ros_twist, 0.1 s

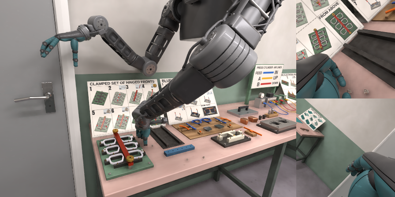R 603 -164 389, 34 2 -94, 91 25 33, 96, tips 15 -12 123, 21 106 124, 4 106 125, -13 107 122. L 279 -44 9, 0 0 -100, 27 96 0, 6, tips 18 -31 106, 18 -62 107, 6 -43 74, -10 -41 66. Base. Camera 537 586 422, -38 -88 -27, -92 39 3

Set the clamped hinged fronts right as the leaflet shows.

right_twist: {linear: {x: 0.000, y: 0.000, z: 0.000}, angular: {x: 0.00, y: 0.00, z: 0.00}}
right_gripper: {position: 0.096}
right_thumb: {thumb_x: 0.000, thumb_y: 0.000, thumb_z: 0.000}
right_index: {index_x: 0.000, index_y: 0.000, index_z: 0.000}
right_middle: {middle_x: 0.000, middle_y: 0.000, middle_z: 0.000}
right_ring: {ring_x: 0.000, ring_y: 0.000, ring_z: 0.000}
left_twist: {linear: {x: 0.003, y: -0.003, z: -0.025}, angular: {x: 0.00, y: 0.00, z: 0.00}}
left_gripper: {position: 0.007}
left_thumb: {thumb_x: 0.000, thumb_y: 0.000, thumb_z: 0.000}
left_index: {index_x: 0.000, index_y: 0.000, index_z: 0.000}
left_middle: {middle_x: 0.000, middle_y: 0.000, middle_z: 0.000}
left_ring: {ring_x: 0.000, ring_y: 0.000, ring_z: 0.000}
cmd_vel: {linear: {x: 0.000, y: 0.000}, angular: {z: 0.00}}
